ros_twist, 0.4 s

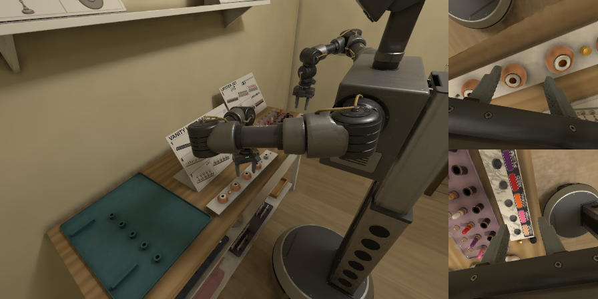R 373 -421 181, 0 0 -100, -100 4 0, 45. L 424 156 80, 0 1 -100, 64 77 0, 66. Base. Camera 65 755 722, 50 -63 -59, -81 -58 -7

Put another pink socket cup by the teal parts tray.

right_twist: {linear: {x: 0.000, y: 0.000, z: 0.000}, angular: {x: 0.00, y: 0.00, z: 0.00}}
right_gripper: {position: 0.045}
left_twist: {linear: {x: 0.001, y: -0.195, z: -0.015}, angular: {x: -0.01, y: 0.02, z: -0.13}}
left_gripper: {position: 0.066}
cmd_vel: {linear: {x: 0.000, y: 0.000}, angular: {z: 0.000}}
